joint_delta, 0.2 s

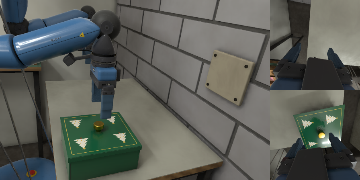R joints 9 -16 128 0 -112 -12, 322 -256 150, 0 0 -100, 5 -100 0, 94. L joints 18 -7 117 0 -110 -17, 368 306 133, 0 0 -100, 0 -100 0, 94. Torso joints 684. Base. Camera 191 -798 437, 36 85 -38, 93 -35 12

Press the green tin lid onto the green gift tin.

R419520498502481582500
